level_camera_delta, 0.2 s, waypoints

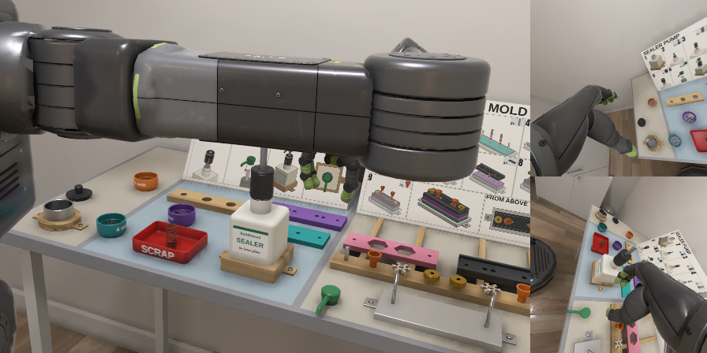R 115 317 785, 0 100 0, -69 0 72, 52, tips 15 13 124, 23 80 125, 6 80 125, -10 40 66, -21 39 59. L -312 44 1026, 0 100 0, -2 0 -100, 96, tips 15 12 123, 21 -106 124, 4 -106 125, -13 -107 122, -28 -104 102. Camera 516, 2 36 93, 100 -5 0

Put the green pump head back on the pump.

R512546487500493499499t500500500i500499500m499500500r500501500l500500500 L500500500
